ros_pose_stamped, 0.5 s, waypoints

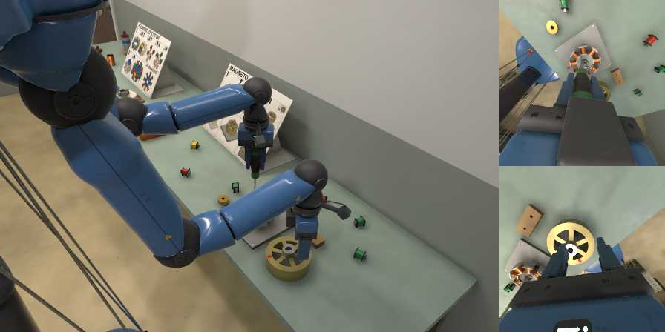R 475 -362 113, 0 0 -100, -77 -63 1, 55. L 563 -132 213, 0 0 -100, 58 -81 0, 30. Base. Camera -109 -683 836, 62 53 -59, 65 -76 1
right_pose: {position: {x: 0.4747, y: -0.3625, z: 0.1126}, orientation: {x: 0.904, y: -0.428, z: -0.001, w: 0.003}}
right_gripper: {position: 0.0547}
left_pose: {position: {x: 0.5629, y: -0.1318, z: 0.2129}, orientation: {x: 0.952, y: 0.306, z: 0.000, w: 0.000}}
left_gripper: {position: 0.0299}
base: {forward: 0.0000, left: 0.0000, turn_left: 0.000}

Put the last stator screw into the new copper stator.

right_pose: {position: {x: 0.4746, y: -0.3624, z: 0.1126}, orientation: {x: 0.904, y: -0.428, z: -0.001, w: 0.003}}
left_pose: {position: {x: 0.5616, y: -0.1314, z: 0.2044}, orientation: {x: 0.767, y: 0.641, z: -0.001, w: 0.000}}
left_gripper: {position: 0.0004}
base: {forward: 0.0001, left: 0.0001, turn_left: 0.000}
